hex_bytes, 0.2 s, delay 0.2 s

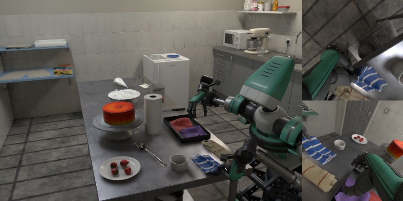R 270 593 1390, 12 94 -33, -84 -8 -54, 66, tips 15 6 124, 21 88 125, 4 87 125, -12 88 122, -28 89 109. L 312 701 1017, -30 41 86, -14 -91 39, 0, tips 15 -38 125, 23 -50 125, 4 -48 125, -12 -47 122, -28 -49 109. Base. Camera 1594, 0 34 94, 100 1 0

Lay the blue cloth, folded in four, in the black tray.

8008008008008008004FF80080080080080080080080080080080080080080080080D8F48048937D5821FFF800800800800800800800800800800800800800800800800800800
